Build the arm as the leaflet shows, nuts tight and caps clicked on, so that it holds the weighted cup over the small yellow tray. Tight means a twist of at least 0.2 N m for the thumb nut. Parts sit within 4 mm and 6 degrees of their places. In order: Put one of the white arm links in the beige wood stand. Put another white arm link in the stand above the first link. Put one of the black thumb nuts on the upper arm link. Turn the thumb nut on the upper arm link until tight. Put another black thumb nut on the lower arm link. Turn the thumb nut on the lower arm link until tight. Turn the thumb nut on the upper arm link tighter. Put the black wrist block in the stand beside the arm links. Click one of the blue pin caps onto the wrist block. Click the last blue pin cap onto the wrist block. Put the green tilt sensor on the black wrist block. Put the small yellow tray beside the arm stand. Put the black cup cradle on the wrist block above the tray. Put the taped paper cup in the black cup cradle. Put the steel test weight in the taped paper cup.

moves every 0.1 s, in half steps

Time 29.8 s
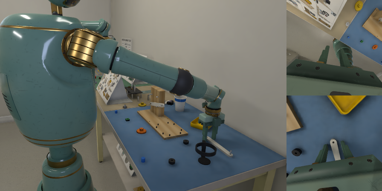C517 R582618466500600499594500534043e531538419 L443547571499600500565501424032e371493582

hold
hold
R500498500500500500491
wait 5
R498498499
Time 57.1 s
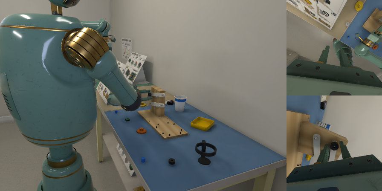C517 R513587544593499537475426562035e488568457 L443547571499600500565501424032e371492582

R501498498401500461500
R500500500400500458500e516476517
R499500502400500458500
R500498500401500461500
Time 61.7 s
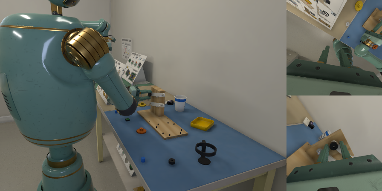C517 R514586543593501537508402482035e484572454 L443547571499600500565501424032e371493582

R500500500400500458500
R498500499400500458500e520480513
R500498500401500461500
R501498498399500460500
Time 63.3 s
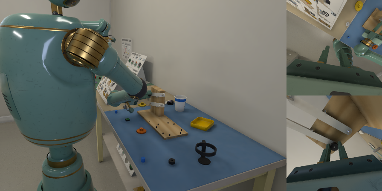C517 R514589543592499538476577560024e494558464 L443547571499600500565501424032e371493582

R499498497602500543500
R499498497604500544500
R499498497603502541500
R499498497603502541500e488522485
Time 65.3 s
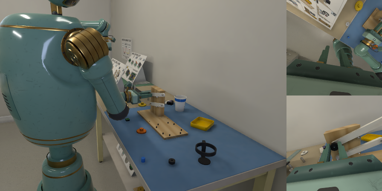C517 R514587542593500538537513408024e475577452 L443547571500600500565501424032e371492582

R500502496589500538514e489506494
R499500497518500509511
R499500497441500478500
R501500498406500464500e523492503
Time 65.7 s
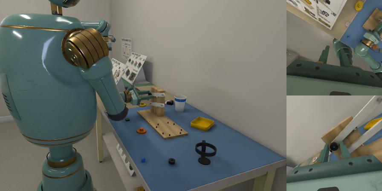C517 R514587541593501538536528411035e475577452 L443547570499600500565501424032e371492582

R500500500399500460500
R500500500399500460500
R500498500399500460500e523488508
R500498500399500460500
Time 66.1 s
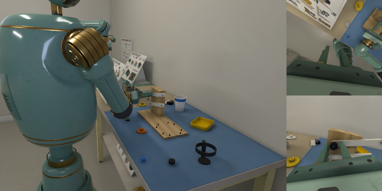C517 R514587542593501537532448421035e480575453 L443547571499600500565501424032e371493582

R502500501399500460500
R500500500399500460500e524484510
R501498498400500458500
R501498498400500458500
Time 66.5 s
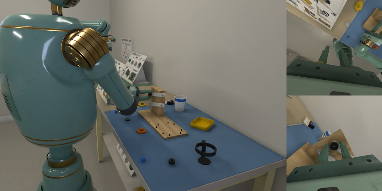C517 R514587543593500537507402482035e485572455 L443547571499600500565501424032e371493582

R501500498399500460500
R500500500399500460500e519478515
R497500501399500460500
R499498502399500460500
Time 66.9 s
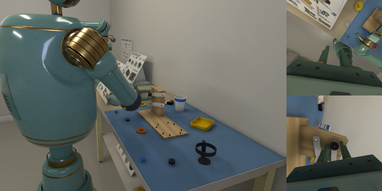C517 R513587544593500537478420555035e489568458 L443547571499600500565501424032e371493582

R500498500402500459500
R501498498400500458500e516474517
R501500498399500460500
R500500500399500460500
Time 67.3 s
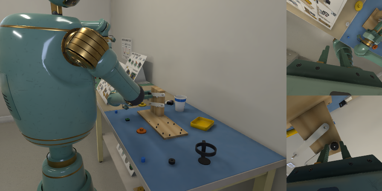C517 R514589544593499537463489592035e492562461 L443547571499600500565501424032e371492582

R498500499399500460500
R500498500401500461500e512472520
R500496500401500461500
R500496500400500458500
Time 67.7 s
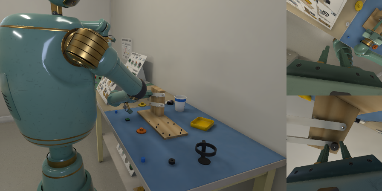C517 R514589543592499538472566570035e494557465 L443547571499600500565501424032e371493582

R499498497407500462500
R501500498441500478500
R500498500
hold
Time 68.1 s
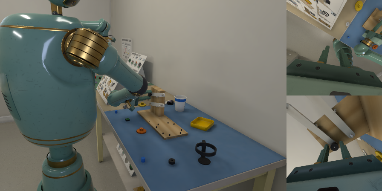C517 R514589543592500539487594532035e495554467 L443547571499600500565501424032e371492582

hold
R500500500543500516485
R500500500586500534500e495520488
R499500497600500542500
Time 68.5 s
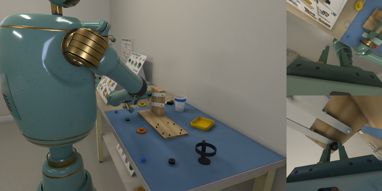C517 R514589543592500538476576560024e495556465 L443547571499600500565501424032e371493582

R499500497601500540493
R499500497601502540500
R499500497602502543500e491524484
R500500496602500543500
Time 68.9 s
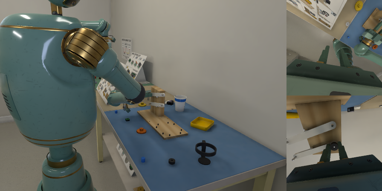C517 R514589544593499538462504593024e493562462 L443547571499600500565501424032e371493582

R500500496603500541500
R500500496602502543500
R500500496600502542500e484520487
R500500496600502542500
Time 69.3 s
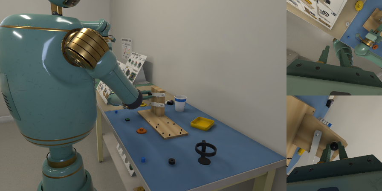C517 R513588544593499537473429565024e490567458 L443547571500600500565501424032e371493582

R500500496600502542500
R500500496602500543500
R500500496602500543500e481518488
R500500496602502543500
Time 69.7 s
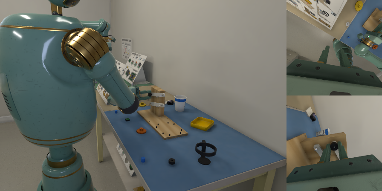C517 R514587544593500537502400495024e485571455 L443547571499600500565501424032e371493582

R498500495599502544500
R498500495599500544500e481516490
R497500496600500542500
R497500496602500543500
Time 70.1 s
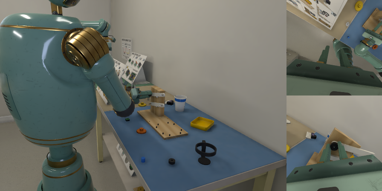C517 R514586543593500537529436429024e481574453 L443547571499600500565501424032e371492582

R497500496602500543500e480514491
R497500496602500543500
R497500496602500543500
R497500496602500543500e480510491
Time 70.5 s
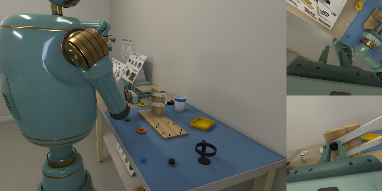C517 R515587542593500538537514408024e475577452 L443547571499600500565501424032e371493582

R498500495592500540500
R498500495558500526500
hold
R497500496504500502500
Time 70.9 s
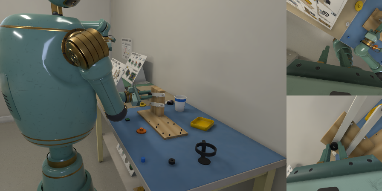C517 R515588542592501538530559425024e473578451 L443547571499600500565501424032e371493582

hold
hold
R497500496500500500514
R497500496500500500511
hold
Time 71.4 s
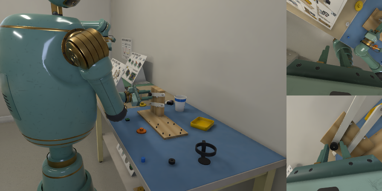C517 R515588542592501538530559425035e473578451 L443547571499600500565501424032e371493582

R499498497
R496498498
R480500491e498502495
R457500482497500501500e497506489
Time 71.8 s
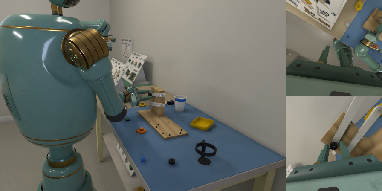C517 R513588541592501538530559425035e473578451 L443547571499600500565501424032e371493582

R444498473483500498500e491512482
R440498468465500497500e487516477
R457500466447496497500e496514473
R481504463432494496500e509510471
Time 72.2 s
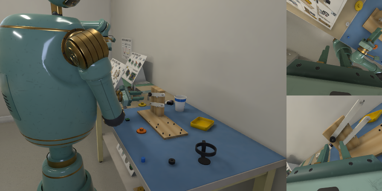C517 R501588534592509539532539414035e471581445 L443547571499600500565501424032e371493582

R499504459426492495500e520508470
R508504459428490496504
R512504464436488498500
R514502469447488497497
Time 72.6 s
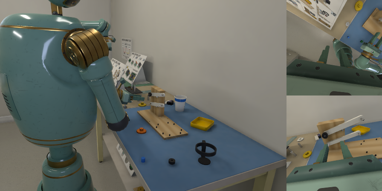C517 R502588526589526537540490409039e476583439 L443547571499600500565501424032e371493582

R510502476462490498500
R507502486478494499500
R504500493489498499500
R502498496496500500500
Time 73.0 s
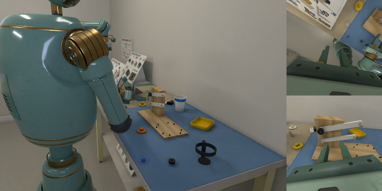C517 R504588523588533536545472415036e479583436 L443547570499600500565501424032e371493582

hold
hold
hold
B500501491
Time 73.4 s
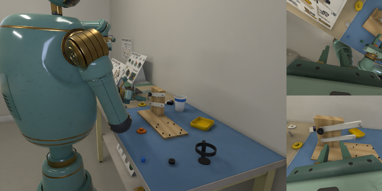C517 R504588523588533535545471415036e479583436 L443547570499600500565501424032e371493582

B500503474
B500506458
B501508446
B501508439
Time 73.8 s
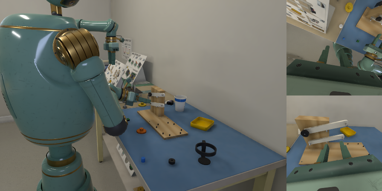C517 R511588511592533523533471410036e475583430 L457547567500600500554501416032e385493588

R500500500 B501508439
B501507444
B500506454
B500504470
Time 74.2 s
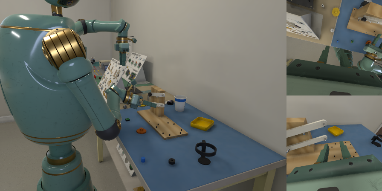C517 R518588498594533508519471406036e469583423 L473547561499600500540501408032e406493592

hold
hold
R499500497497500501504 B500500500
R500500487485494503500
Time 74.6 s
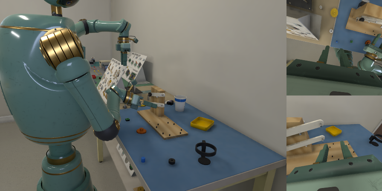C517 R518588496594534507518469407040e468583422 L474547561500600500539501408032e409493593

R502502474468488508500
R508502459451480515500
R510502447438472519500e530494457
R511502440432466518500e535490451
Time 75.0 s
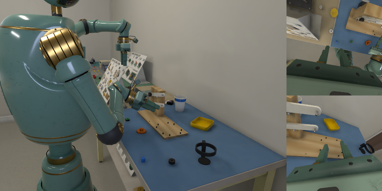C517 R520589487588547507538439430040e472583414 L474547561500600500539501408032e409493593

R512502439432464518500e535486451
R511502436432460521500e534484448
R512502434434456522504e535480446
R512502434437454521500e537476443
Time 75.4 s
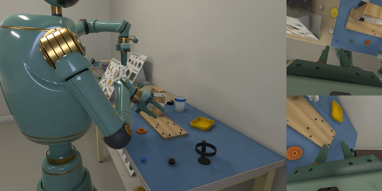C517 R523589474577563506563424483044e480579402 L474547561500600500539501408032e409493593

R513502432440452520500e538470441
R512500430441448521500e540460433
R512502430445446523500
R512502430448442522500
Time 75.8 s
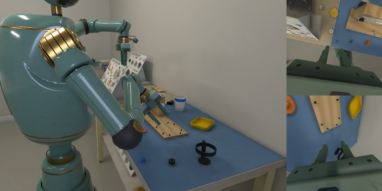C517 R525590459564577505569440541044e489571388 L474547561500600500539501408032e409492593

R511500431450440521500
R510500435454438523500
R509500437457436525505
R508500438460434524500
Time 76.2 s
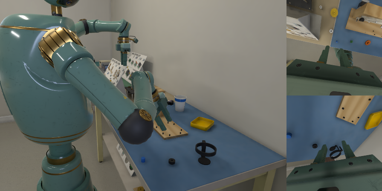C517 R527591446548588504544472585049e495557372 L474547561500600500539501408032e409492593

R508500438463432523500
R507500440467430523500
R506498442472428523500
R507500445476426524500e490468463
